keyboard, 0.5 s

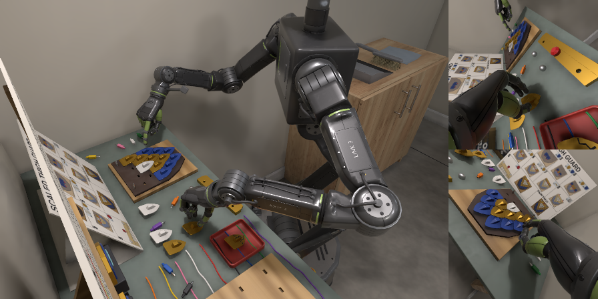R -276 701 972, -5 99 -9, -49 -10 -86, 0, tips 33 78 94, 29 110 121, 5 40 64, -10 37 59, -22 38 55. L -89 711 580, -25 96 -14, 64 5 -77, 21, tips 15 -29 125, 24 -65 126, 6 -65 126, -10 -40 66, -21 -39 59. Base. Camera 753, -1 63 78, 100 2 0

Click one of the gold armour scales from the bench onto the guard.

L> a2 f11 s3
